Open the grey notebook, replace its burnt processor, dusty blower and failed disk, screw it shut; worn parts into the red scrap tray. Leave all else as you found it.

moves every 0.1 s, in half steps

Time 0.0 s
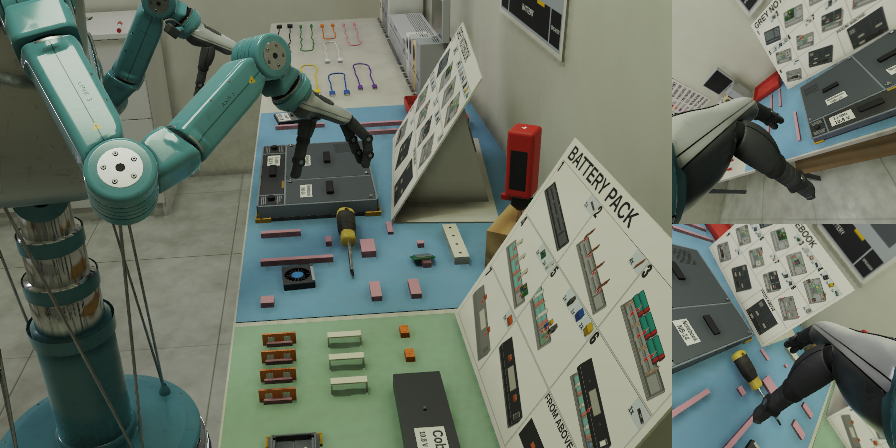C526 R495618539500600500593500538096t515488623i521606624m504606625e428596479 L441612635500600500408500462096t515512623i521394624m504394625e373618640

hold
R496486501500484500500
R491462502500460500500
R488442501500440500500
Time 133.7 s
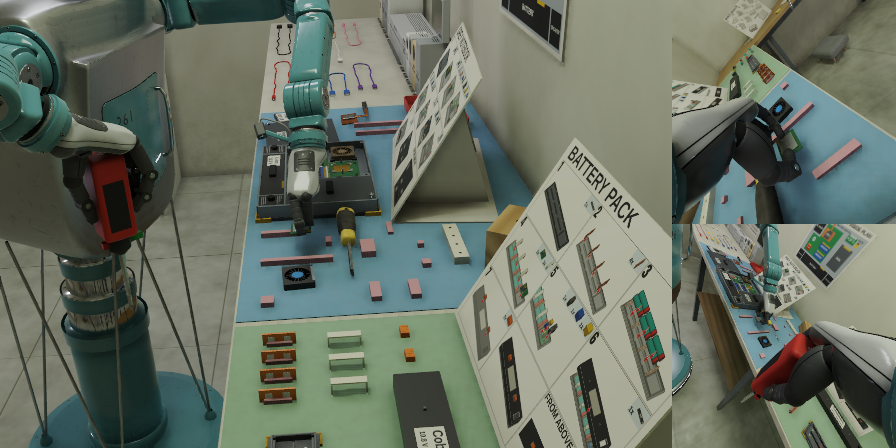C526 R432595461502599515579490560035t515513624i519563625m504563625e364599446 L483647537500600500499500600012t518472607i518435608m507456564e485564625

L500482500
hold
hold
hold
hold
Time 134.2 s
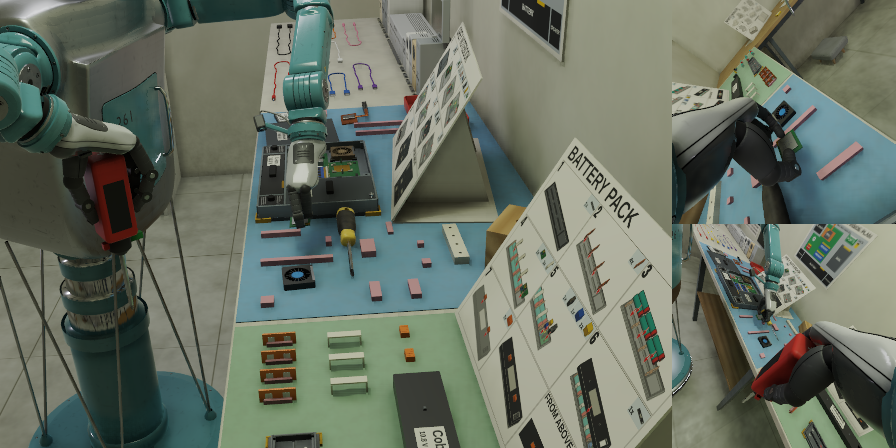C526 R432595461502599515579490560035t514513624i519563625m504564625e364599446 L482643537500600500500500600012t518472607i518435608m507456563e485563625

L506492535500480500500
L512486569503460500500
L515480584500450500500
L518482584500446500500
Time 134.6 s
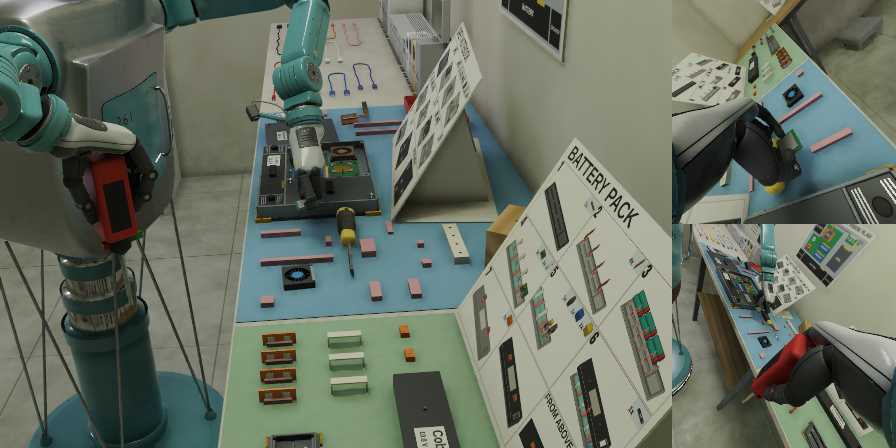C526 R432595461502599515579490560035t514513624i519563625m504564625e364599446 L485641549500600500477500597012t518472607i518435608m507456563e485560637

L519482583501446502500
L519482583503448500500e484502575
L519486586503448500500e480498570
L520488587501448502500e476502568
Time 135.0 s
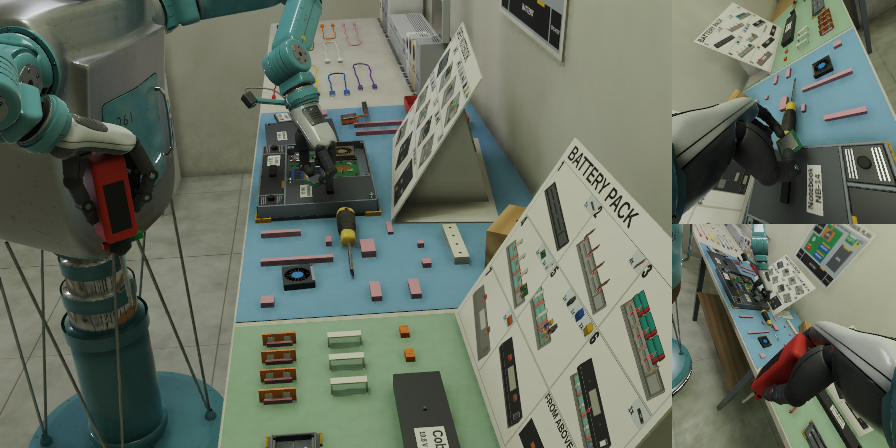C526 R432595461502599515579490560035t514513624i519563625m504564625e364599446 L489637566499600501442499581012t518472607i518435608m507456563e482562654

L519494586501448502500e475506566
L517498587503448500500e474510555
L516504585503448500500e474508552
L516508585501448502500e473506548
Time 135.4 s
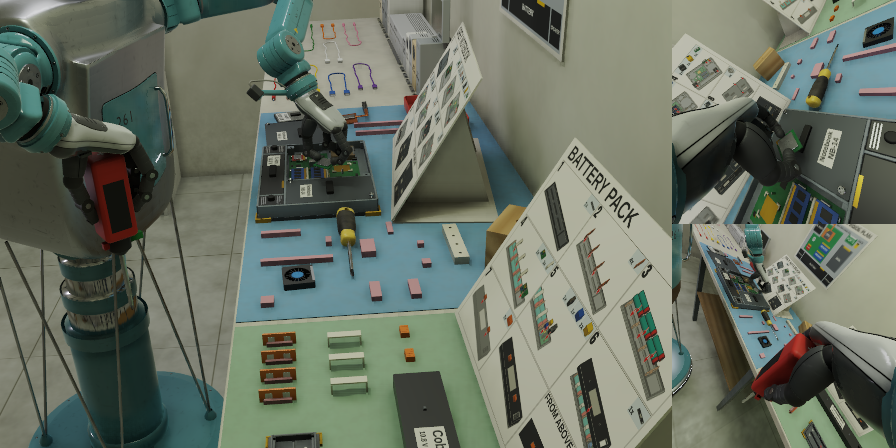C526 R432595461502599515579490560035t514513624i519563625m504564625e364599446 L493637584499600501416498554012t518472607i518435608m507456563e476564667

L517512587502448503500
L520512590502448503500
L518516591501448502500
L517520587501450502500
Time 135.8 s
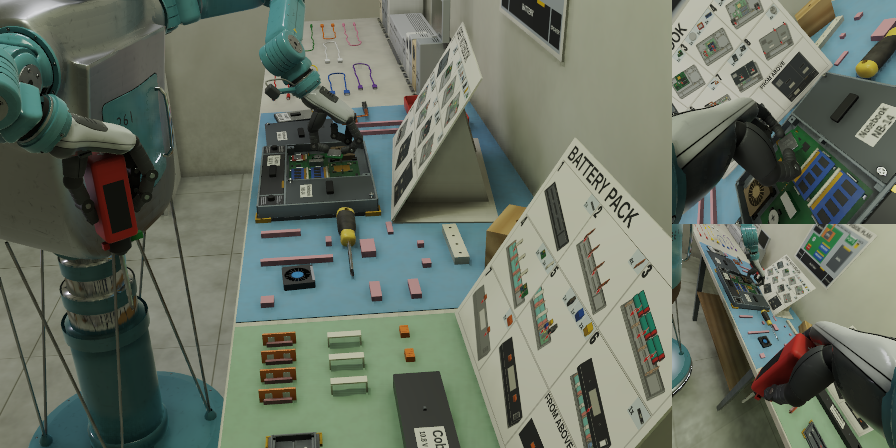C526 R432595461502599515579490560035t514513624i519563625m504564625e364599446 L497640606496600500401497514012t518472607i518435608m507456563e469567678

L516526568503458500500
L512530549503470500500
L506526525
L502518509500496500500e502502496
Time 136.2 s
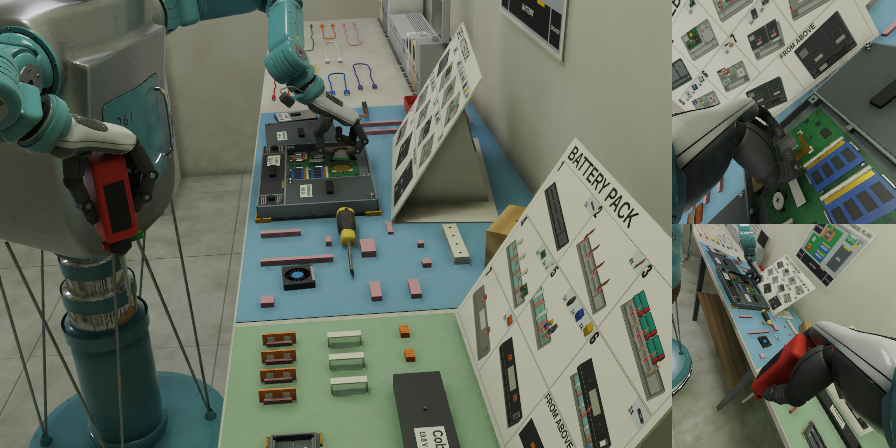C526 R432595461502599515579490560035t514513624i519563625m504564625e364599446 L499645614496600500400496496012t518472607i518435608m507456563e466570682

L500512500
L499510498
hold
L500502500
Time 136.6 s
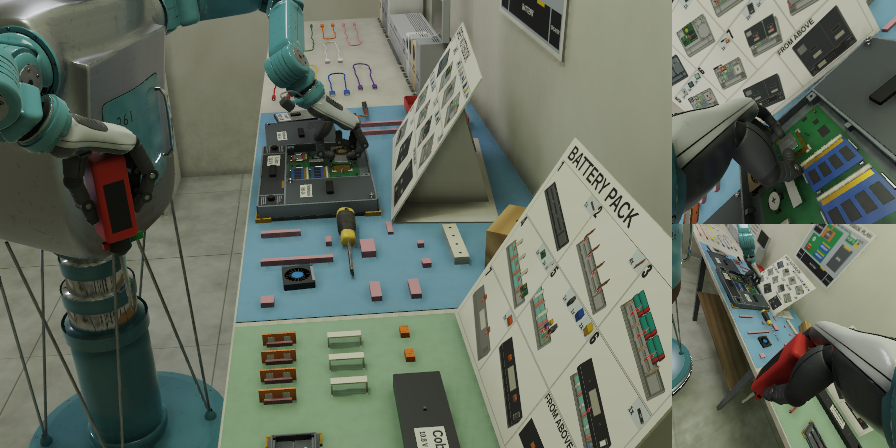C526 R432595461502599515579490560035t514513624i519563625m504564625e364599446 L499647614496600500400496495012t518472607i518435608m507456563e466570681

hold
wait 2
L500512500500504500500
L503522500500506500500
L503520500
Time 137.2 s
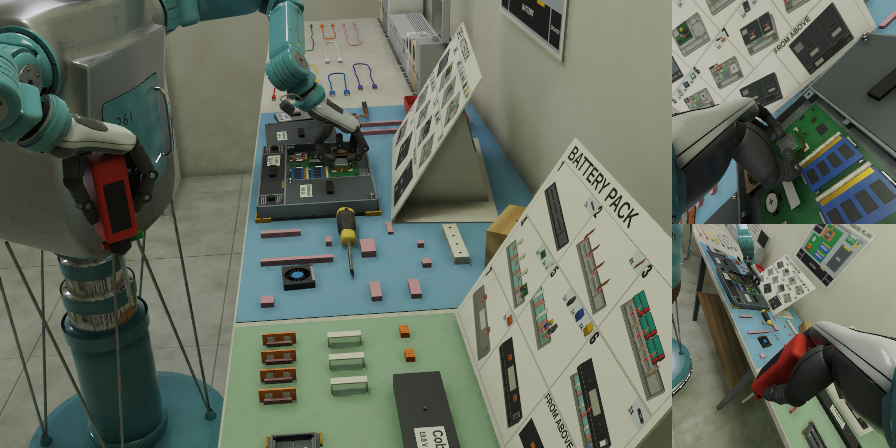C526 R432595461502599515579490560035t514513624i519563625m504564625e364599446 L499649614496600500400496498012t518472607i518435608m507456563e466571681

L504510499500502500500
hold
Rt504544486 L501502502
L500502503
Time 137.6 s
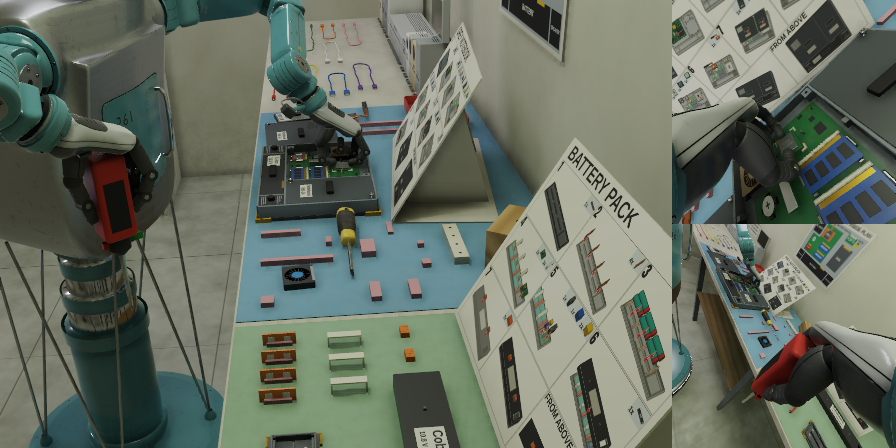C526 R432595461502599515579490560035t514513624i519563625m504564625e364599446 L500651614496600500400496499012t517472607i518435608m507456563e466572681

L497504502
L497504500
L499504498
L502504499
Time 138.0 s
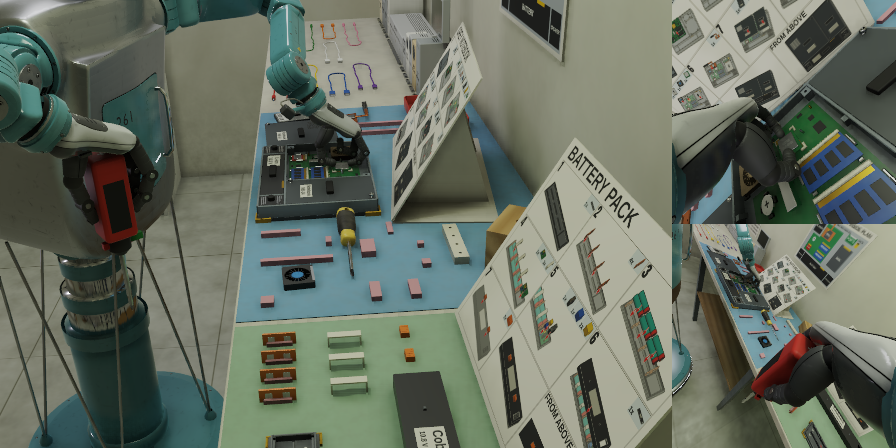C526 R432595461502599515579490560035t514513624i519563625m504564625e364599446 L500651614496600500400496499012t518472607i518435608m507456563e467572681

hold
L503504500
L501506502
hold
hold
